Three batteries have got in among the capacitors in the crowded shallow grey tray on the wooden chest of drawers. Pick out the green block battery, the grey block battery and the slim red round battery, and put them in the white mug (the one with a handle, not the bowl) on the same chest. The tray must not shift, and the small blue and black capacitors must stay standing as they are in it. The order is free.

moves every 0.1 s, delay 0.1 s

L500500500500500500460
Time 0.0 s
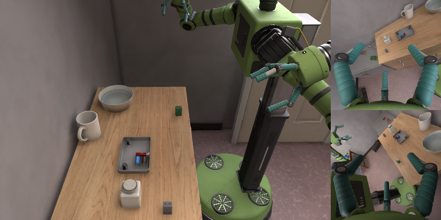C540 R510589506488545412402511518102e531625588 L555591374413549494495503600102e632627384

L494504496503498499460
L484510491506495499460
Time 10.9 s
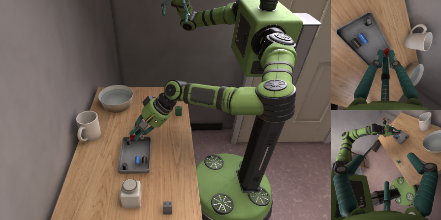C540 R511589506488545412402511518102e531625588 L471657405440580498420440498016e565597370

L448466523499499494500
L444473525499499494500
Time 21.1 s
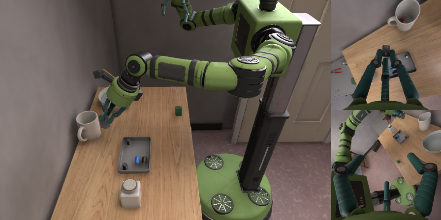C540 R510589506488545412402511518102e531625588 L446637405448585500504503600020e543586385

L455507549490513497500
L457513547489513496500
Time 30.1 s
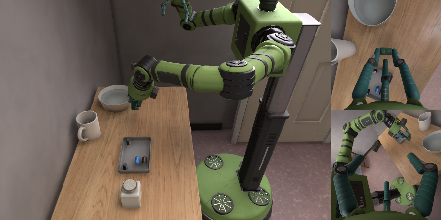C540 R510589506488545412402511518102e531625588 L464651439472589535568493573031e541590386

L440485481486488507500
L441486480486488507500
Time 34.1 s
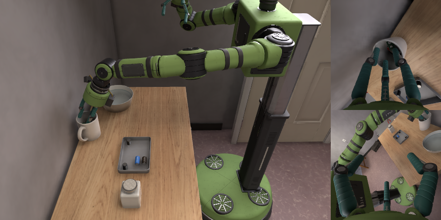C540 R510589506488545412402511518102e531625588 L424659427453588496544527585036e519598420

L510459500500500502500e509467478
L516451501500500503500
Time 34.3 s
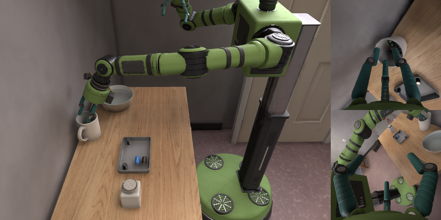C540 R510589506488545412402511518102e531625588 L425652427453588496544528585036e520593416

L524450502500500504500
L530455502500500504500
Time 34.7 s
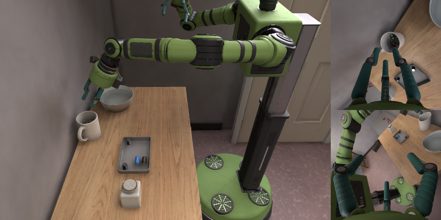C540 R510589506488545412402511518102e531625588 L434636427448585496542530585036e528580404

L511488501
hold
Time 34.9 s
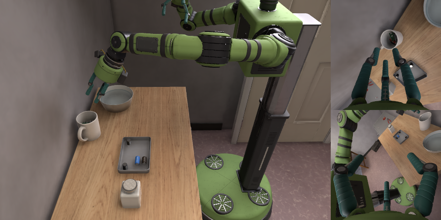C540 R511589506488545412402511518102e531625588 L437633427447585496542531585036e531578402

hold
L499501501500500500500
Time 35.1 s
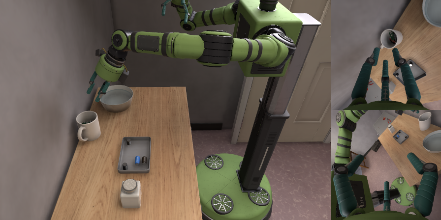C540 R510589506488545412402511518102e531625588 L437633428447585496542531585036e531578402

hold
hold
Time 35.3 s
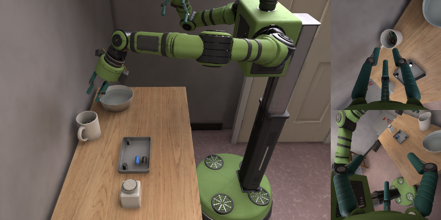C540 R510589506488545412402511518102e531625588 L437633428447585495542531585036e531578402

L501500500
hold
hold
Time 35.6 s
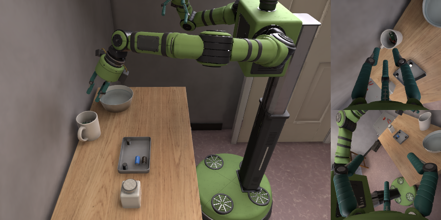C540 R510589506488545412402511518102e531625588 L437633428447585496542531585036e531578402

hold
hold
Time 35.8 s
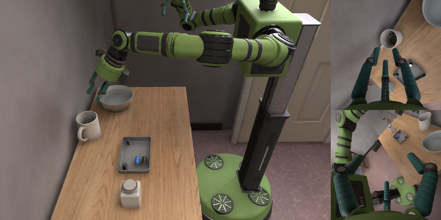C540 R510589506488545412402511518102e531625588 L437633428447585495542531585036e531578402

hold
hold
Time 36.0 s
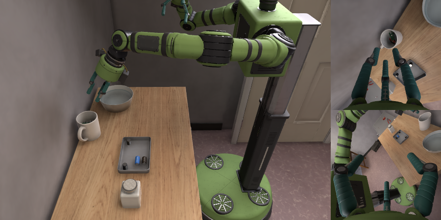C540 R510589506488545412402511518102e531625588 L437633428447585495542531585036e531578402

hold
hold
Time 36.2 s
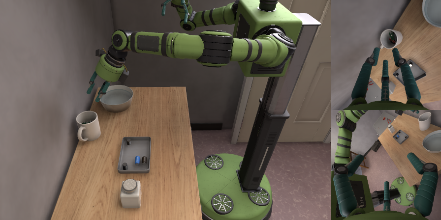C540 R510589506488545412402511518102e531625588 L437633428447585495542531585036e531578402

done
